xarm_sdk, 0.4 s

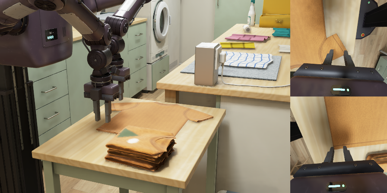R 347 -71 44, 0 -1 -100, 100 -4 0, 29. L 282 163 44, 0 0 -100, -100 9 0, 34. Base. Camera 914 -1089 494, -36 88 -31, 93 37 -1
right.set_servo_cartesian([346.8, -71.0, 44.4, 179.8, 0.4, 87.5])
right.set_gripper_position(228)
left.set_servo_cartesian([282.2, 162.6, 43.7, 179.9, -0.1, -95.2])
left.set_gripper_position(263)
base.move(0.0, 0.0, 0.0)

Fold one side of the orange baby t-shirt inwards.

right.set_servo_cartesian([348.4, -70.1, 26.3, 179.8, 0.4, 89.6])
left.set_servo_cartesian([279.8, 163.9, 27.0, 180.2, -0.2, -90.6])
